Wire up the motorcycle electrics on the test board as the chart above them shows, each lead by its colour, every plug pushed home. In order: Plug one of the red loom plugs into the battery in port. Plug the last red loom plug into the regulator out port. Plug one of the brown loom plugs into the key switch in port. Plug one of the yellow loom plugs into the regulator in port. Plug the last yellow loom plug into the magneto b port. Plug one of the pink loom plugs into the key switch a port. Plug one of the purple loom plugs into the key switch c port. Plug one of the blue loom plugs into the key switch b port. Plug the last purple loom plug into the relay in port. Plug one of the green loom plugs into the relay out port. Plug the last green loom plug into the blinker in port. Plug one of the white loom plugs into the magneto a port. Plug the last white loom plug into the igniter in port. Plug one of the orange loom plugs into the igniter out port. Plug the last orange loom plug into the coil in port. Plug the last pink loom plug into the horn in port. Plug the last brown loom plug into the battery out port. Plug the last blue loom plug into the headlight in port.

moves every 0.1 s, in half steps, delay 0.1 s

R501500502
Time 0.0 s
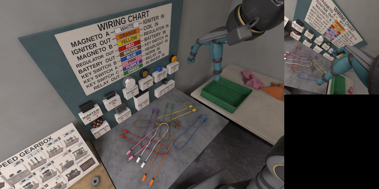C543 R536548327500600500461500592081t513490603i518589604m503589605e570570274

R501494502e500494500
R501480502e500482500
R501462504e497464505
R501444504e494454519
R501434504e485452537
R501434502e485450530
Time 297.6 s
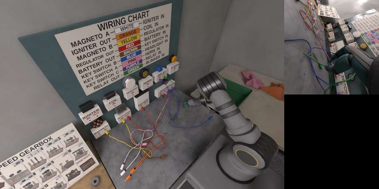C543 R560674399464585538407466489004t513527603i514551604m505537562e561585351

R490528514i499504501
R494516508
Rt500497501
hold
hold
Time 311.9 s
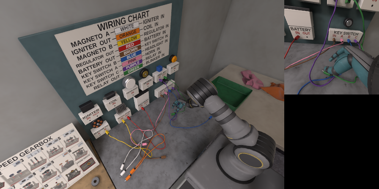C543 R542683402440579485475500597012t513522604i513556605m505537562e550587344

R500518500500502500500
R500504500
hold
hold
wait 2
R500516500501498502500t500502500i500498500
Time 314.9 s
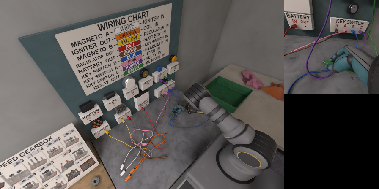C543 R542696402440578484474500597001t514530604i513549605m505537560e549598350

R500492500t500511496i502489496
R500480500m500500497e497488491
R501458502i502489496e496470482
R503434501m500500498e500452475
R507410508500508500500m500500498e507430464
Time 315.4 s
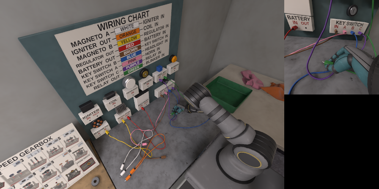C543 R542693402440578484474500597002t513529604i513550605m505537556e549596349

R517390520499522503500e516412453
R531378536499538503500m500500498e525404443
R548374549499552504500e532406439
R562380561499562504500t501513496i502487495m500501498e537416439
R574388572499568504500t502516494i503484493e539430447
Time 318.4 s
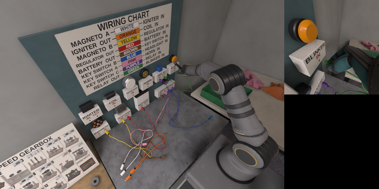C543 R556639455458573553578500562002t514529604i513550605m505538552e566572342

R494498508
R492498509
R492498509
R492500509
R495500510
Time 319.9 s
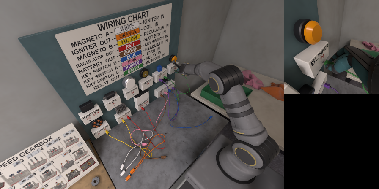C543 R554639457458574553578500562001t514530604i513549605m505538552e566574344

R485498511
R483500512
R482500515t505524489i505476488
R482500515
R483502512t505523490i504477489
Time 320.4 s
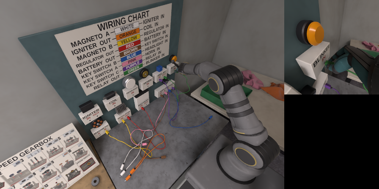C543 R553638458458574553579500562001t512530604i513549605m505538552e566575345

R486500509
R486500509
hold
Rt506522491i504477489
hold
Ri504478489
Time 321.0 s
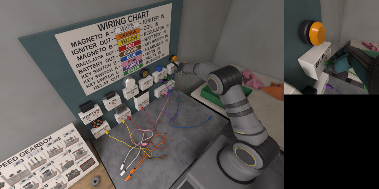C543 R552639459458574553579500561001t512530604i514549605m505538552e566575346

Rt507521491
hold
hold
R495502504t505515494i503484493
R504500499t502505499i501495499
R510492491t500499500i500501500
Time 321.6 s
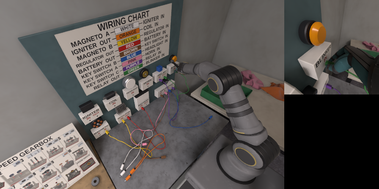C543 R552639459458574553579500562001t512530604i513550605m505538552e566575346

R516482480t500499500i500501500
R522470457499496498500t500499500i500502500
R522462432496492495500t500498500i500502500
R501470403492482490500t500494500i500504500m500500502
R476484384489474485500m500500503
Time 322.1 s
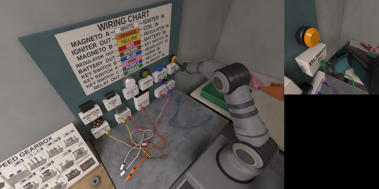C543 R555634451457574552577500564006t512527604i513553605m505538552e568570340

R451504371487466479500m500499504
R433520366486462475500m500499506
R422534366485458473500m500499504
R414540368486454471500m500500502
R413544371487450466500m500500502
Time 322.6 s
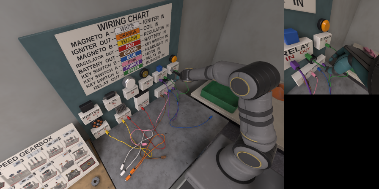C543 R544636426459584535559496580012t512522604i513556605m505537559e571560324

R411544371488446464500
R410544370491444461500
R412544369493442460500m500500502
R412542369498442461500
R412540369501440460500
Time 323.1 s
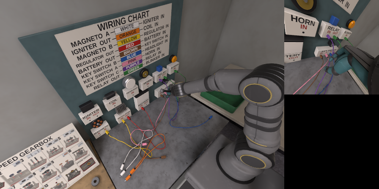C543 R526645399473595516524490597012t512522604i513556605m505537561e573557316

R412538369505440458500m500500501
R410538370508438460500
R410538370510440461500
R409536370513442462500
R405536371516444465500
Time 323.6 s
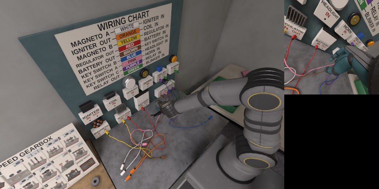C543 R509653373495599514479485597012t512522604i513556605m506537562e569557312

R398538378517448469500
R390550397517452473500
R383562427516458478500
R384576473511470484500
R392582517508480491500
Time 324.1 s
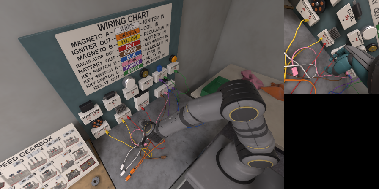C543 R488662352509596526445483582012t512522604i513556605m506537562e555563309

R413576550
R434566562
R454548559501498502500
R468534549
R482520533
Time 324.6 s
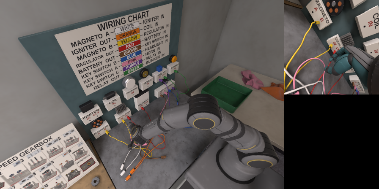C543 R472676360511595529439483578012t512522604i513556605m506537562e538578314

hold
hold
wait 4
R503498501
R503496503
hold
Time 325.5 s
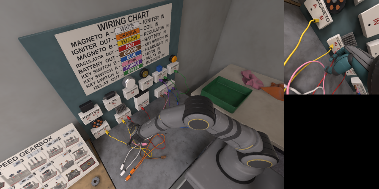C543 R470678363510595529439483577012t512522604i513556605m506537562e536581315

hold
hold
hold
R503514503
R506530506t501507499i501492498m500500499
R508538510t501501500i500498500m499500500
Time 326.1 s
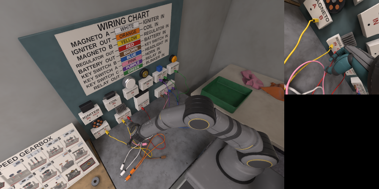C543 R470678364510595529439483577012t512522604i513556605m506537562e536581315

R506538511t501505499i500495499
R503530509t502514496i502487496m500500498
R503524508t500501500i500499500m500500501
R502514506t501508498i501492498m500500499
R504508505t499492503i498509503m500500502
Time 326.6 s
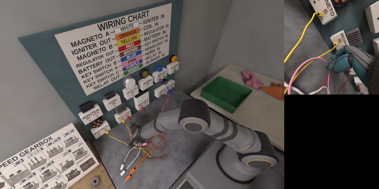C543 R471685365510595529439483577000t514533602i515545603m505537561e534585316

Rt499494502i498506502m500500501
Rt499493502i499508502
Ri499503500
Rt500499500i500501500
R501500502
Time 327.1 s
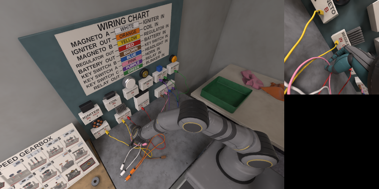C543 R471686366510595529439483577007t513525604i513553605m505537563e533586316

R501504502
R501506504
hold
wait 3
Rt500505500i500495500
hold
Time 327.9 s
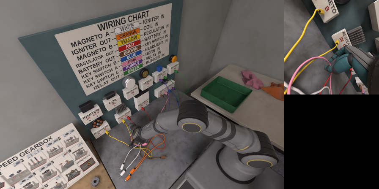C543 R471687366510595529439483577007t513526604i513553605m505537563e533587316

Ri501495500
Rt500504500i501494500
Rt500504500i501495500
Rt500504500i501494499
Rt500504500
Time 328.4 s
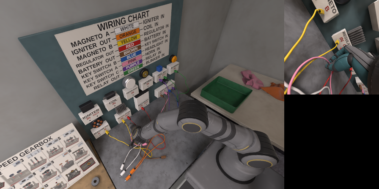C543 R471687366510595529439483577000t513532604i514546606m505537563e533587316

Rt500505500i501495499
Ri500496499
Rt499506500
R502492499t500507499i500497499
R502480499500502500500t501514495i502486495m500500499
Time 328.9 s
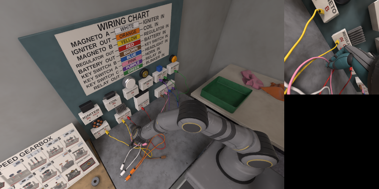C543 R471687366510595529439483577000t513534606i514544606m505537563e533587316

R502464499500504500500t503527488i505474487m500500497
R504448499500506500500t504534483i507468481
R504436499500508500500m500500497
R505424496498508501500m500500497
R504416494498512501500
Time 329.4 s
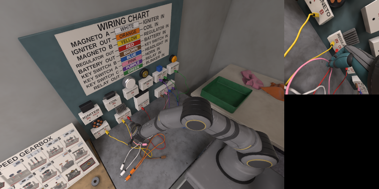C543 R472680366511595529441483579000t513536605i514543605m505537560e536582316

R507412496498516501500m500500497
R509410495497520499500
R511410496496524499500m500500497
R514410498496528499500
R516410499496530499500m500500498
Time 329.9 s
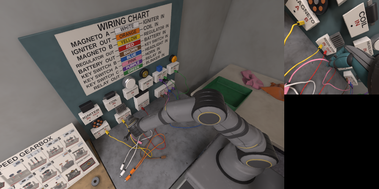C543 R473663364513596526450484585000t513536605i514543606m505537556e542574315

R519414500496530499500m500501498
R522422501496528499500
R522432501497526499500
R523446501498526501500
R519462500498520501500
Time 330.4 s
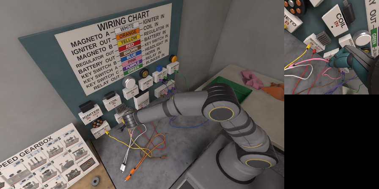C543 R477647364518596520468486594000t513536605i514543606m505538553e548569314

R513478502
hold
hold
hold
hold
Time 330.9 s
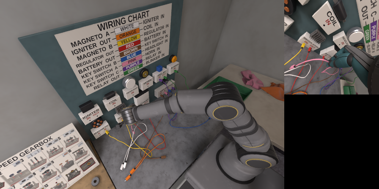C543 R479642364519596518477487596000t513536605i514543606m505538553e549568314

hold
hold
hold
hold
hold
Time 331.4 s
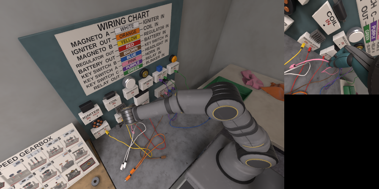C543 R479642364519596518477487596000t513536605i514543606m505538553e549568314

hold
hold
hold
R490488516500506500500
R480476530498510501500
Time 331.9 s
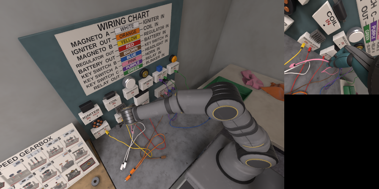C543 R479642364519596518477487596000t513536605i514543606m505538553e549568314

R476458544498518501500
R480442547496522501500
R494432544496526501500
R506428536496524501500
R516434528497522499500
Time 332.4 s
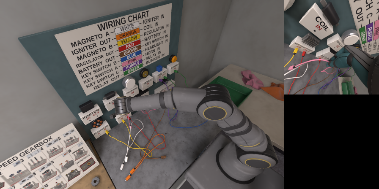C543 R476634371521597514488488599000t512536605i514543606m505538553e545572317

R518446523497518499500
R513466515
R509482508500506500500
hold
R503496501
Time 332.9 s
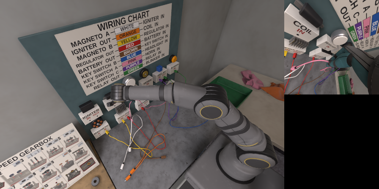C543 R478624374523597510499490599000t512536605i514543606m505538553e544573319

hold
hold
hold
hold
hold
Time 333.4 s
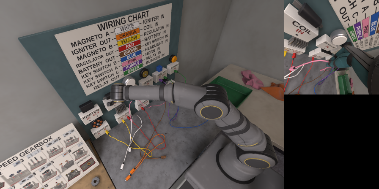C543 R478624374523597510500490599000t512536605i514543606m505538553e544573318

hold
hold
hold
hold
R515500499500502500500
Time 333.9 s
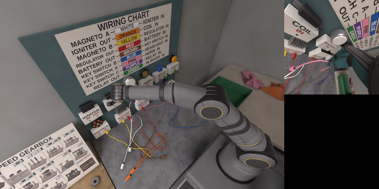C543 R478624374523597510500490599000t512536605i514543606m505538553e544573318

R528502495498506501500
R546506491498510501500
R557510487498514501500
R566514484498516501500
R572516482498518501500
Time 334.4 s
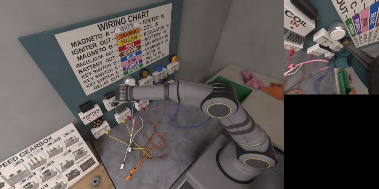C543 R485625373523597509505490599000t512536605i514543606m505538553e548569317

R576520481497520499500
R577522483496520499500
R575526484496522499500
R573526484496522499500
R566528484497522499500
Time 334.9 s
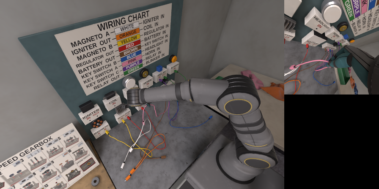C543 R500630369523597504518492598000t512536605i514543606m505538553e556563314

R559526487497518499500
R547522491498516501500
R537518492498512501500
R524512496
hold
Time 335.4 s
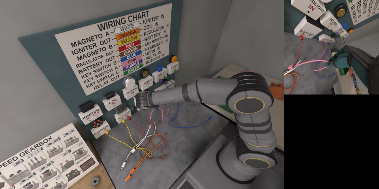C543 R510634366523597500530493595000t512537605i514543606m505538553e561560313

hold
R503500501
hold
hold
hold
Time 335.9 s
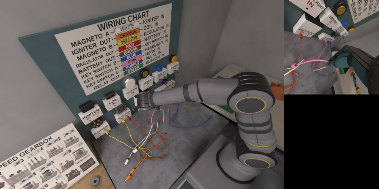C543 R511635365523597499530493595000t512537605i514543606m505538553e561560313

hold
hold
hold
hold
R505512496500504500500
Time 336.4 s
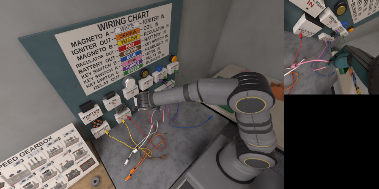C543 R511635365523597499530493595000t512537605i514543606m505538553e561560313

R510526492500506500500
R515542487498508501500
R520552483498510501500
R524560477498510501500e492506509
R527566474498512501500
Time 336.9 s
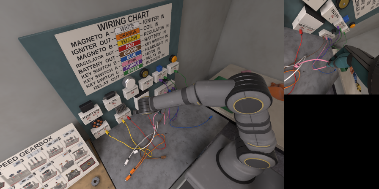C543 R513642363523597498535494594000t512537605i514543606m505538553e560560313

R530568471497512499500
R534568468497514499500
R535566465498514501500
R538564462498514501500
R540562462498514501500
